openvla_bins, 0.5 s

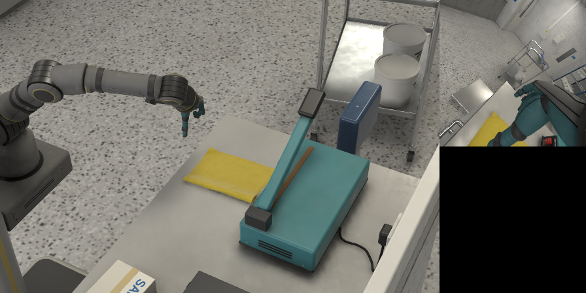R -68 -64 1951, 3 75 67, 45 -60 66, 61, tips 13 -11 103, 12 88 103, 6 36 62. Camera 2288, -2 -75 -67

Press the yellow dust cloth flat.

done
